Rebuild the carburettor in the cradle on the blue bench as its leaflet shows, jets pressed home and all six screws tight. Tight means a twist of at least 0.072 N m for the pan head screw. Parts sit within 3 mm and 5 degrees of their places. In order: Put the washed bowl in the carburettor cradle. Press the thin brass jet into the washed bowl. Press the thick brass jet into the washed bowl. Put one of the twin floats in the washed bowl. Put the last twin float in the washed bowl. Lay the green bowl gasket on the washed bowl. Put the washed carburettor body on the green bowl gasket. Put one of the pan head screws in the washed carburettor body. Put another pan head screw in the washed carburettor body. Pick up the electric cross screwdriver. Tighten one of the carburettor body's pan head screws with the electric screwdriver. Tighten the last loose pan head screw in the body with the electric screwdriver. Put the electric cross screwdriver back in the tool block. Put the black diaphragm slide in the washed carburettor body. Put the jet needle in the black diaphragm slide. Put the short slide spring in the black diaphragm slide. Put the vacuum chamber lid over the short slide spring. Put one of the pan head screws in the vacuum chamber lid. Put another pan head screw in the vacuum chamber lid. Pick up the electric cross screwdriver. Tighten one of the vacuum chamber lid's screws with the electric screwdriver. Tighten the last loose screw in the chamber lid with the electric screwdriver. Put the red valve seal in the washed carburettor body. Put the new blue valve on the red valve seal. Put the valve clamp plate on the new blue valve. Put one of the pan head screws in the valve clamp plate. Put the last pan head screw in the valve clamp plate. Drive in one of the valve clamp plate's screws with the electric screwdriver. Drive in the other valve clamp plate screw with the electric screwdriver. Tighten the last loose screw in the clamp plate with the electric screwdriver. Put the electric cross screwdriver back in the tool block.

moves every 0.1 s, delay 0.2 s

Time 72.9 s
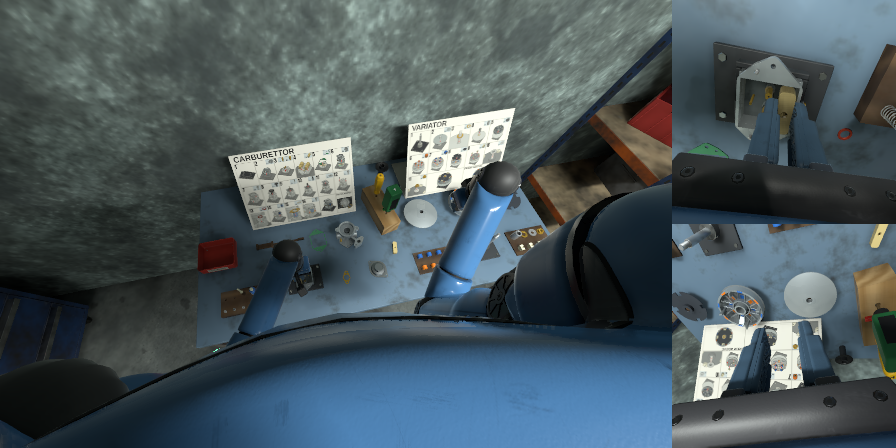C563 R592664350514594530404520482030e557651270 L468723313500600500402500478015e446652237

R497500499500501500500 L499494499
R491499498499502501500 L497485497
R485507497497503502500 L490484490
R480522496496503503500 L479491481
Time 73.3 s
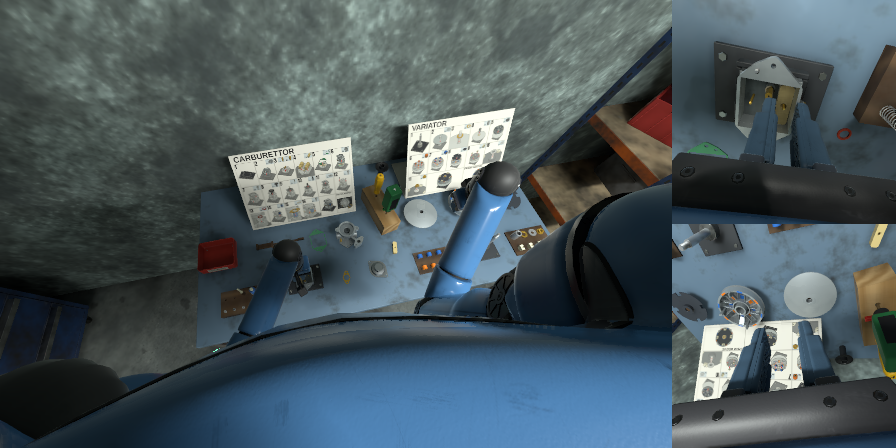C563 R592664350514594530404520483030e557651270 L468722312500600500403500478019e446652236

R477534495495504504500 L471499473
R475540495494505504500 L467503469500501501500
R473543495494505505500 L468505469
R472545495493505505500 L472505472
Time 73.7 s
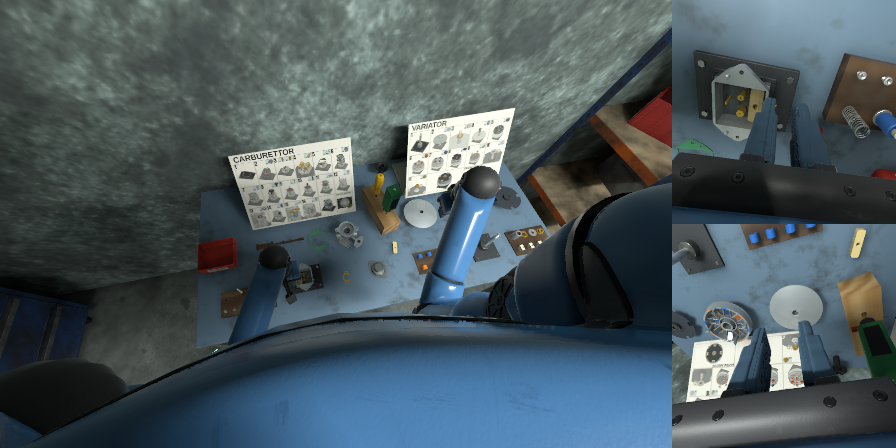C563 R583673348511597524402515487030e554651266 L460717305501600500403501478019e444651226

R471546495493506505500 L478504478
R471545496493506505500 L484502484
R472543496494505504500 L490500490
R474541496495504503500 L496500496
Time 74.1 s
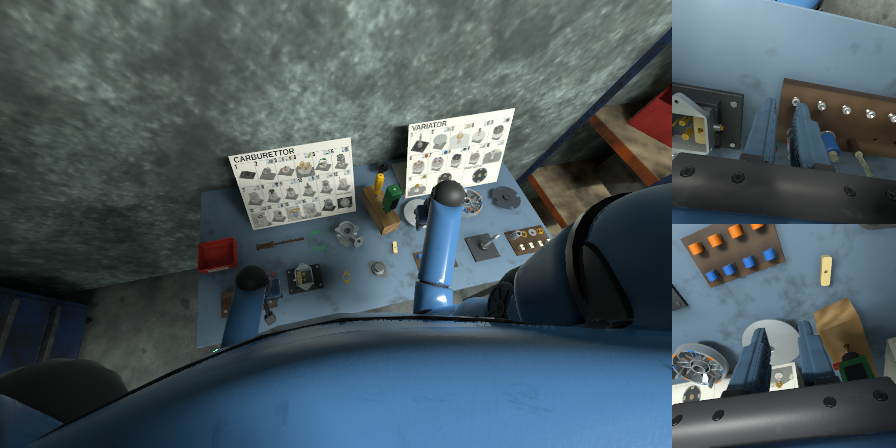C563 R571693346506599512400507494030e552652262 L447719293500600500402500479019e445649213

R478539496495504503500 L499500499
R483535497496503503500
R489529497498502502500
R495522498 L500500500
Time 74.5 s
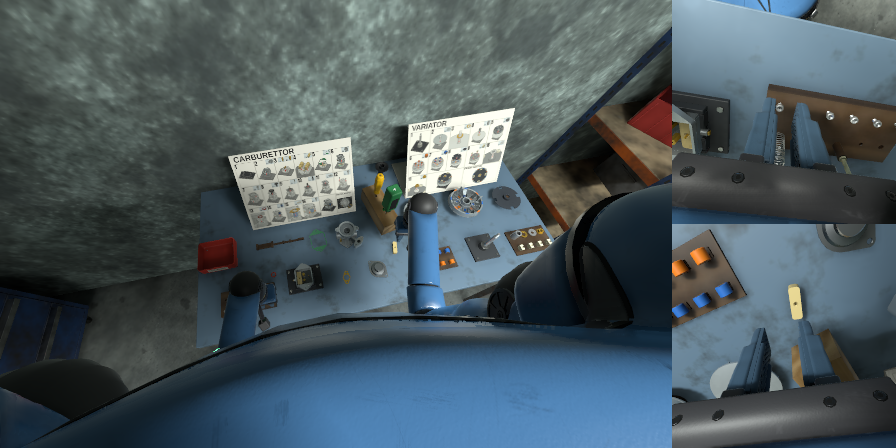C563 R558714344501600502400501502030e552652264 L445719290500600500402500479019e446648211

R498514499
hold
hold
R500500500
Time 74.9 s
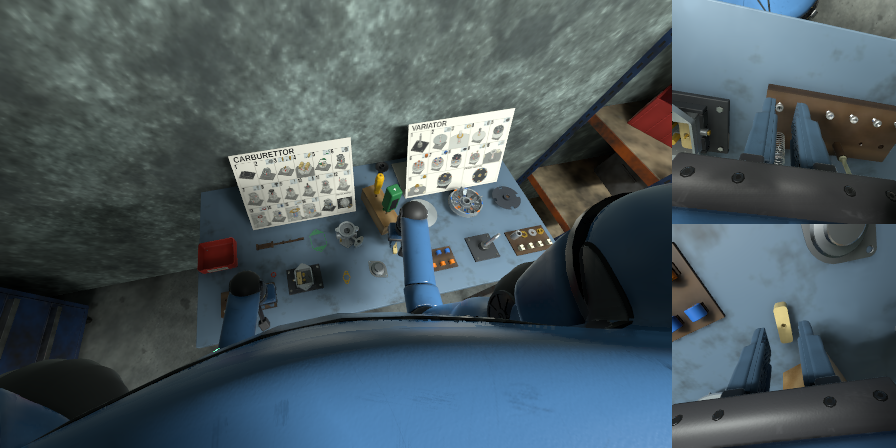C563 R556722343500600501400500503030e552652264 L445719290500600500402500479019e446648211

hold
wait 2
R500505500499500500500
R500511500
R500513501
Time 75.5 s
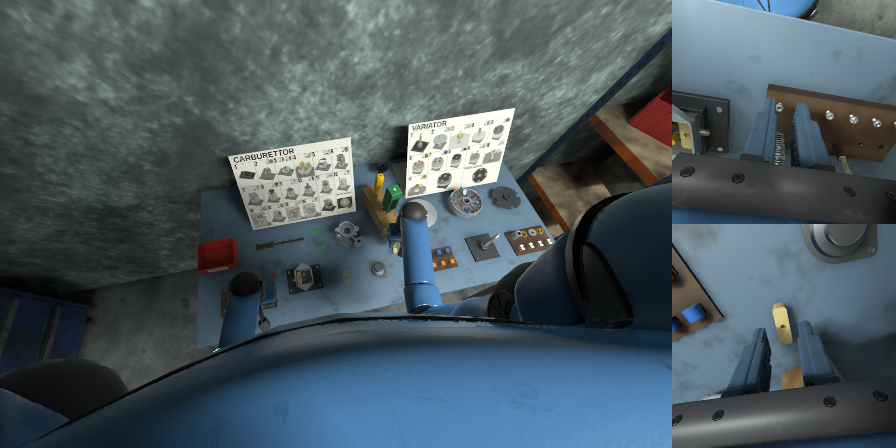C563 R556723344500600501400500503030e552652265 L445719290500600500402500479019e446648211

R500513501500499500500
R501510501
R501507500
hold
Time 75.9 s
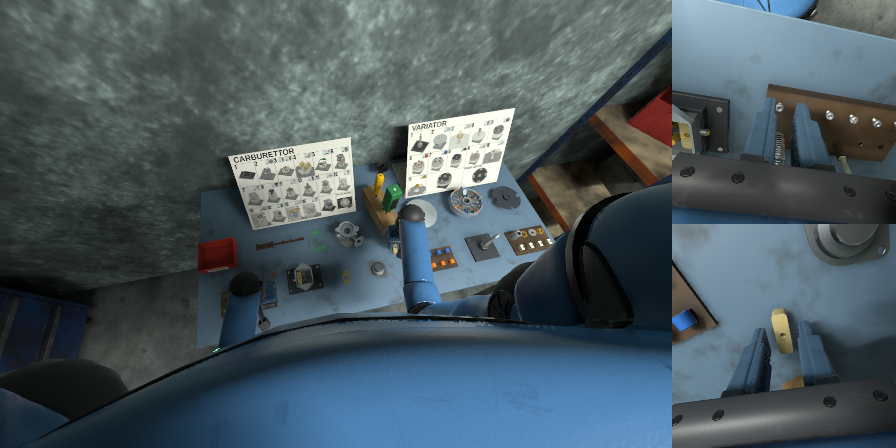C563 R556728344500600500400500502030e552651266 L445719290500600500402500479019e446648211

hold
R500500499500500500479
hold
hold
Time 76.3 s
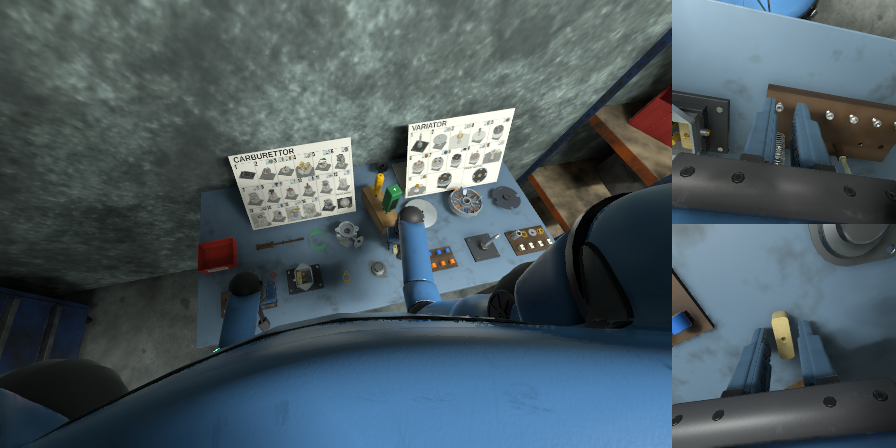C563 R556730344500600500400500502030e552651267 L445719290500600500402500479019e446648211

hold
hold
hold
R500499500
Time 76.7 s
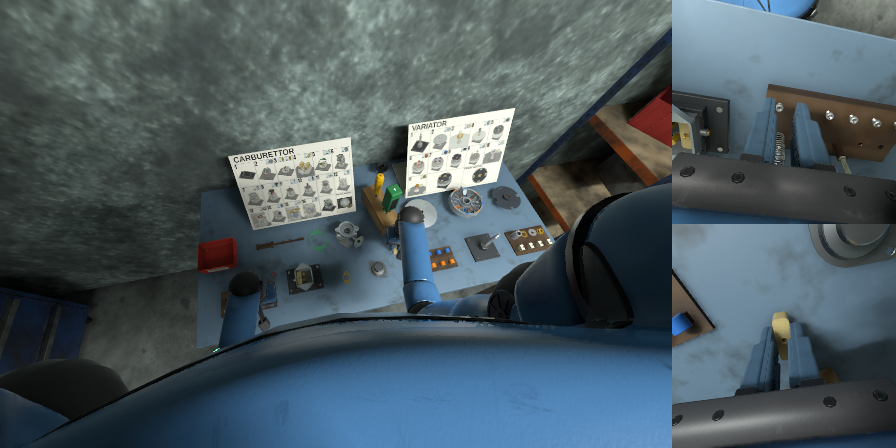C563 R556730344500600500400500502015e552651266 L445719290500600500402500479019e446648211

R499494501
R499489501
R499486500
R499487499
R500492500
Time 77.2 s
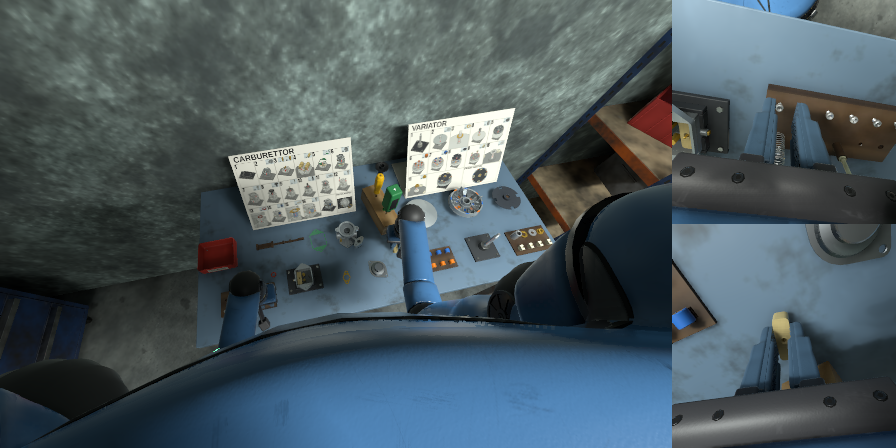C563 R556727344500600500400500502015e552651266 L445719290500600500402500479019e446648211

hold
hold
hold
hold
R494493498
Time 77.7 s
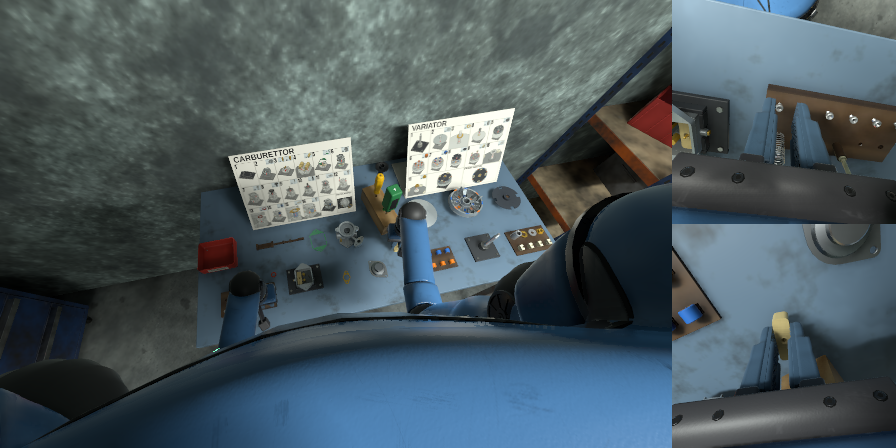C563 R556724344500600500400500502015e552651265 L445719290500600500402500479019e446648211

R487486495500499500500
R478487491500498500500
R469491488500498500500
R461493486499497500500
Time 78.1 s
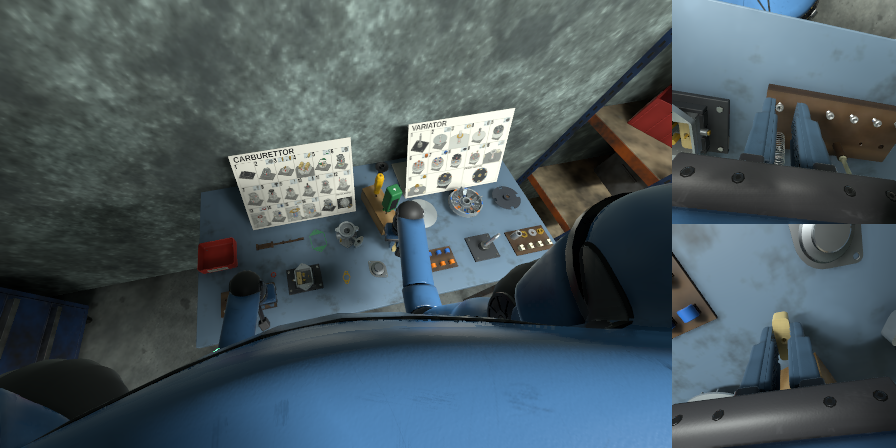C563 R550720342500600500400500501015e551652262 L445719290500600500402500479019e446648211

R456494484499496501500
R453496482500496501500
R453498482500496501500
R454499482500496501500
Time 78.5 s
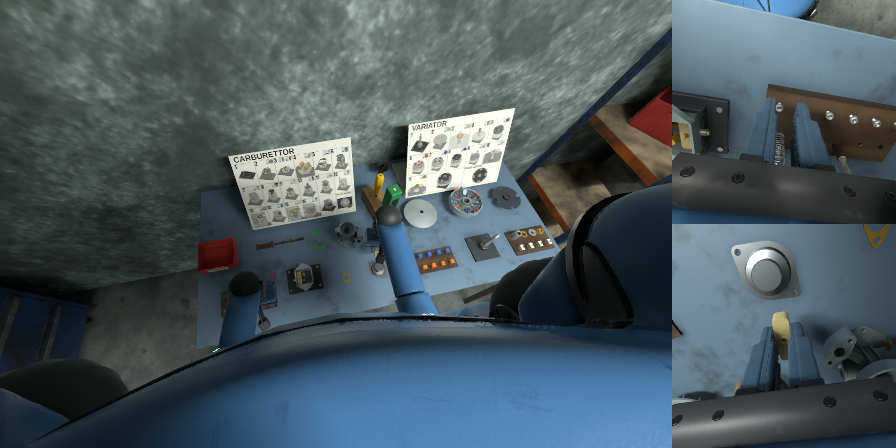C563 R534717336501600500400501496015e551652259 L445719290500600500402500479019e446648211

R454498482500496501500
R454497482500496501500
R454497483499495501500
R453498484499495501500
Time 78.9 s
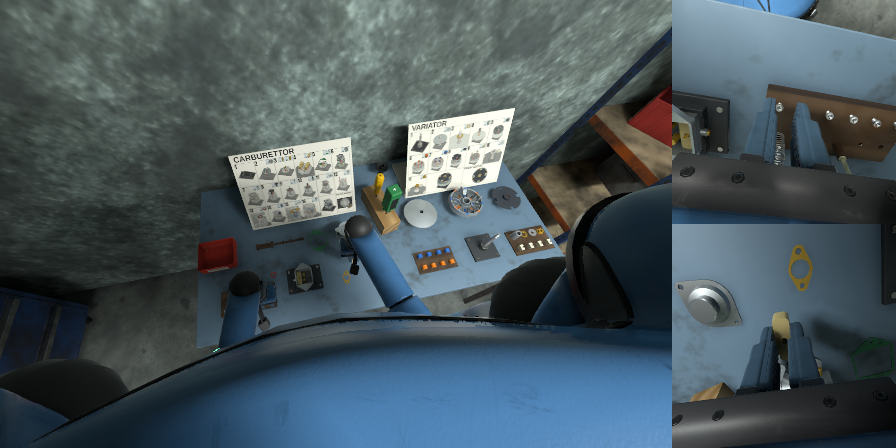C563 R511716326501600500401501489015e551652258 L445719290500600500402500479019e446648211

R452498485500496500500
R453498485500496500500
R455500485499497501500
R462502487499498501500
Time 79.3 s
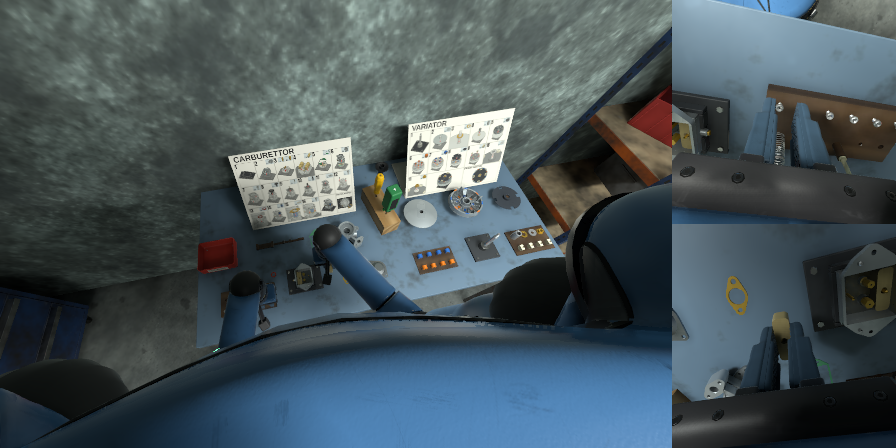C563 R493716320501600500401501483015e548652261 L445719290500600500402500479019e446648211

R471504490500498501500
R482508494500498501500
R491511497
R496507499
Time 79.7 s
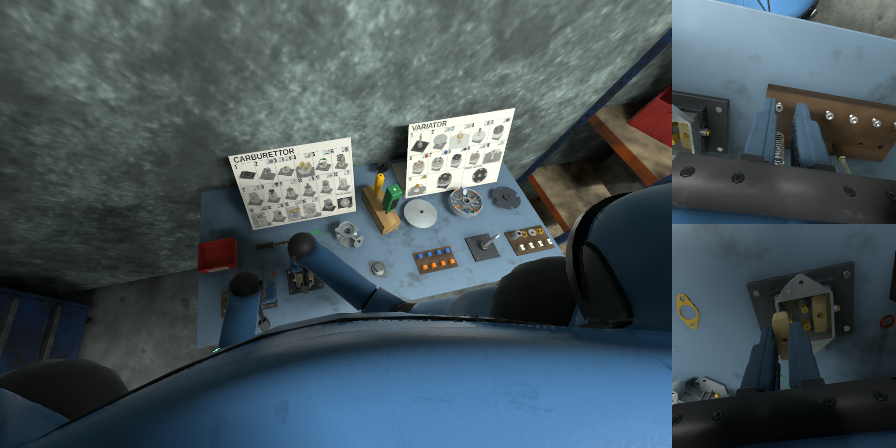C563 R477718314500600500402500479015e540651266 L445719290500600500402500479019e446648211

R499502499
hold
hold
R501502500
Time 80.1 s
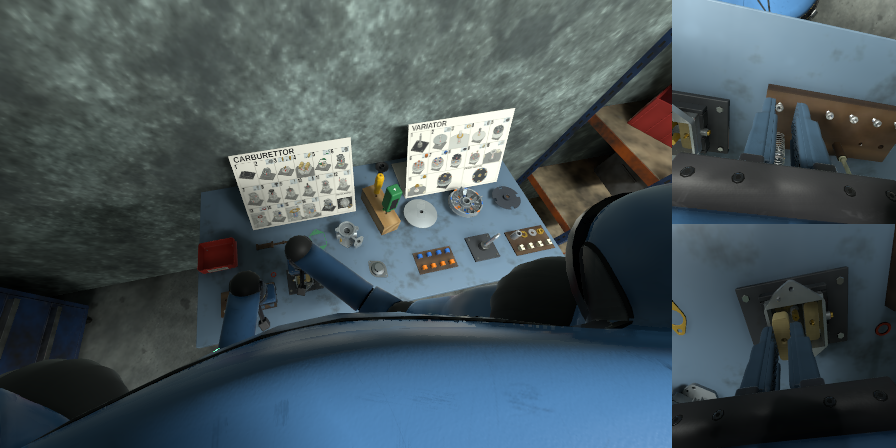C563 R476720314500600500402500479015e539651266 L445719290500600500402500479019e446648211

R502505500
R502505500
R501503501
R501502501
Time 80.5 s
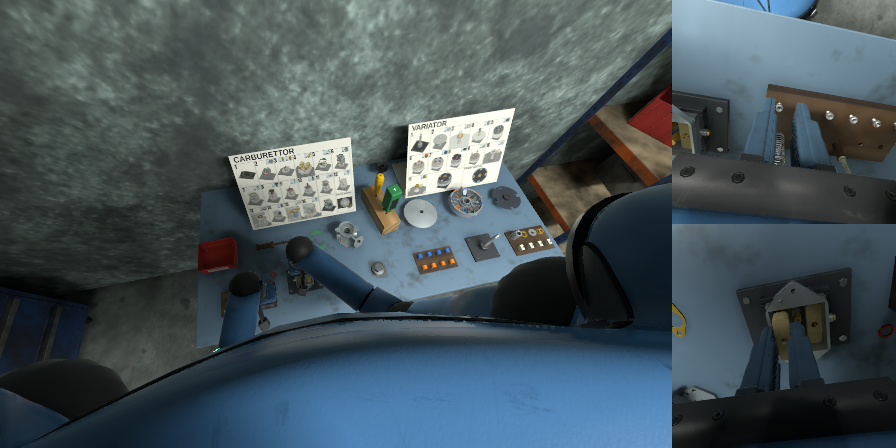C563 R477721314500600500402500479015e540651266 L445719290500600500402500479019e446648211

R501502500
R501502499
R500502499
hold
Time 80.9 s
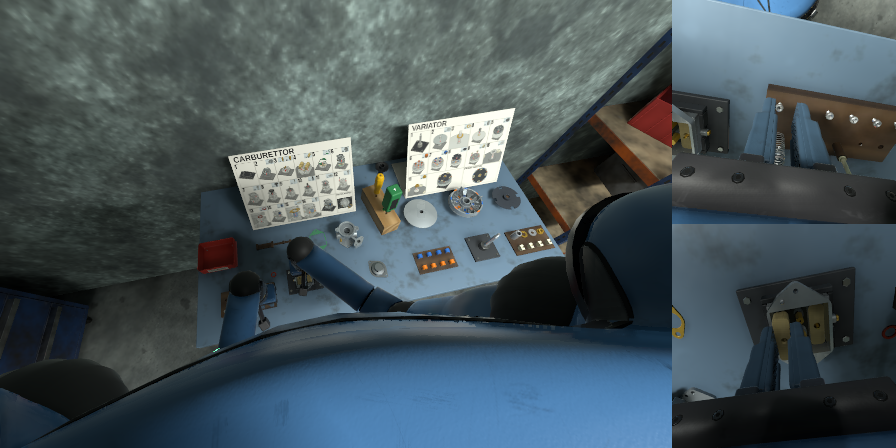C563 R477722314500600500402500479015e540651266 L445719290500600500402500479019e446648211

hold
R501501500
hold
hold
